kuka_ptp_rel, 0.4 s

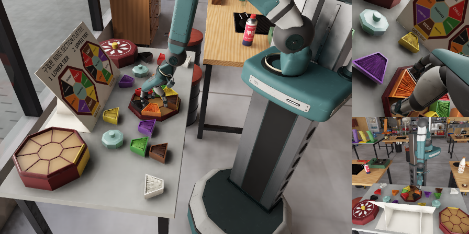R joints 57 45 127 -19 -2, 308 -354 85, -11 13 -99, 56 -81 -17, 51, tips 16 2 125, 15 92 126, 6 44 74. Torso joints 737. Base. Camera 851 331 793, -52 -54 -67, -74 67 3

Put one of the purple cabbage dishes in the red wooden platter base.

PTP_REL {A1 -7.32, A2 2.57, A3 -3.77, A4 1.41, A5 6.42}
GRIP(51.8)
